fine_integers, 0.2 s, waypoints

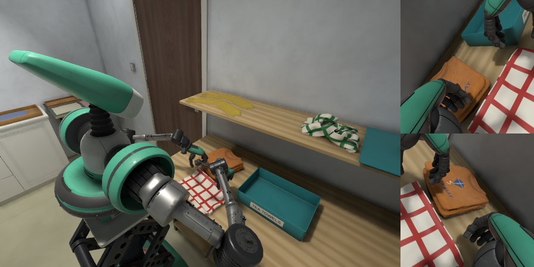R 424 -208 104, 0 0 -100, 95 31 0, 50, tips 15 14 125, 21 80 126, 4 80 125, -12 80 122, -27 82 109. L 452 -23 100, -1 0 -100, -82 57 1, 51, tips 15 -14 125, 21 -80 125, 4 -80 125, -12 -80 122, -27 -82 110. Base. Camera -128 -585 786, 63 59 -51, 68 -74 -1
42371,-20827,10403,-18379,-25436,-4,5032,1472,1426,12457,2096,7961,12564,418,7955,12513,-1219,7997,12182,-2712,8214,10905,45189,-2309,9983,14465,-27764,-74,5058,1507,-1424,12460,2113,-7970,12531,378,-7993,12514,-1232,-8016,12176,-2733,-8239,10952,0,0,0

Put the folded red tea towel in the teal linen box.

42753,-20492,9369,-19684,-24438,-7,5025,1489,1425,12455,2095,7979,12565,418,7961,12509,-1219,8015,12184,-2710,8232,10902,45196,-2873,8949,15940,-27038,-104,5067,1524,-1421,12459,2109,-8019,12530,380,-7999,12510,-1229,-7993,12177,-2730,-8257,10950,0,1,0
